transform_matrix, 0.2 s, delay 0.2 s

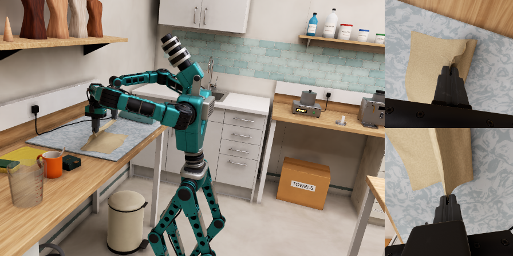R 537 -130 103, 1 0 -100, 99 11 0, 2. L 511 127 104, 0 0 -100, 99 11 0, 2. Camera -297 1575 677, 20 -93 -30, -97 -24 10
right matrix: -0.109 0.994 0.005 0.537 0.994 0.109 -0.005 -0.130 -0.006 0.005 -1.000 0.103; gripper: 0.002
left matrix: -0.105 0.994 0.001 0.511 0.994 0.105 -0.001 0.127 -0.001 0.001 -1.000 0.104; gripper: 0.002

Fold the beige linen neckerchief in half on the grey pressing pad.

right matrix: -0.100 0.995 -0.003 0.530 0.995 0.100 -0.003 -0.131 -0.002 -0.003 -1.000 0.099; gripper: 0.003
left matrix: -0.105 0.994 0.001 0.505 0.994 0.105 -0.001 0.126 -0.001 0.001 -1.000 0.099
